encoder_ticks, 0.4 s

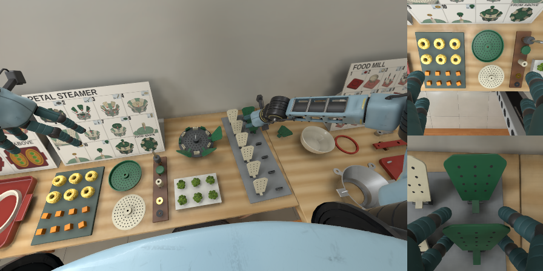R joints 88 59 -123 99 -125 39 -31, 533 -305 47, 44 2 -90, 5 -100 0, 53, tips 18 -34 131, 19 34 131, -19 34 131, -19 -34 131. L joints 102 82 -82 124 -77 105 -46, 368 322 322, 0 0 -100, 0 -100 0, 112, tips 19 66 131, 19 -66 131, -19 -66 131, -19 66 131. Torso joints 771. Base. Head -9 57. Camera 122 -10 638, 53 -8 -84, -15 -99 0
3047,2721,653,3176,630,2488,1692,53,18,-34,131,19,34,131,-19,34,131,-19,-34,131,3203,2978,1118,3454,1167,3246,1521,112,19,66,131,19,-66,131,-19,-66,131,-19,66,131,771,0,0,2048,1949,2699

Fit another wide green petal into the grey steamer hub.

3048,2721,652,3171,637,2486,1685,44,18,-30,131,19,30,131,-19,29,131,-19,-29,131,3203,2978,1118,3454,1167,3246,1521,112,19,66,131,19,-66,131,-19,-66,131,-19,66,131,771,0,0,2048,1950,2699
